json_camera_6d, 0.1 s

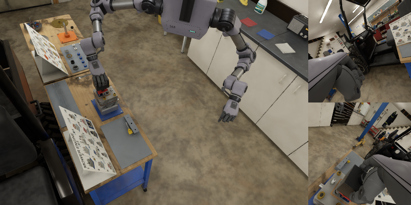R -327 -142 1316, -9 61 79, 54 69 -48, 59, tips 15 10 125, 24 84 126, 5 84 125, -14 84 122, -35 81 109. L 391 106 1251, -31 78 55, 32 -46 83, 0, tips 21 -44 80, 20 -47 125, 5 -44 74, -11 -40 66, -27 -37 60. Base. Camera 1256, 9 -61 -78
{"right": {"position": [-0.327, -0.142, 1.316], "rotation": [0.838, -0.378, 0.394, 0.538, 0.695, -0.478], "gripper": 0.059, "thumb": [0.015, 0.010, 0.125], "index": [0.024, 0.084, 0.126], "middle": [0.005, 0.084, 0.125], "ring": [-0.014, 0.084, 0.122], "little": [-0.035, 0.081, 0.109]}, "left": {"position": [0.391, 0.106, 1.251], "rotation": [-0.896, -0.432, 0.106, 0.320, -0.460, 0.828], "gripper": 0.000, "thumb": [0.021, -0.044, 0.080], "index": [0.020, -0.047, 0.125], "middle": [0.005, -0.044, 0.074], "ring": [-0.011, -0.040, 0.066], "little": [-0.027, -0.037, 0.060]}, "base": [0.000, 0.000, 0.000]}

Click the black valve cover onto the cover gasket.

{"right": {"position": [-0.327, -0.141, 1.317], "rotation": [0.838, -0.380, 0.391, 0.537, 0.697, -0.475], "gripper": 0.044, "thumb": [0.015, 0.026, 0.123], "index": [0.024, 0.077, 0.125], "middle": [0.005, 0.079, 0.124], "ring": [-0.014, 0.082, 0.122], "little": [-0.039, 0.079, 0.109]}, "left": {"position": [0.391, 0.106, 1.250], "rotation": [-0.896, -0.432, 0.105, 0.320, -0.460, 0.828], "gripper": 0.000, "thumb": [0.021, -0.045, 0.081], "index": [0.021, -0.047, 0.125], "middle": [0.005, -0.044, 0.074], "ring": [-0.011, -0.040, 0.066], "little": [-0.027, -0.037, 0.060]}, "base": [0.000, 0.000, 0.000]}
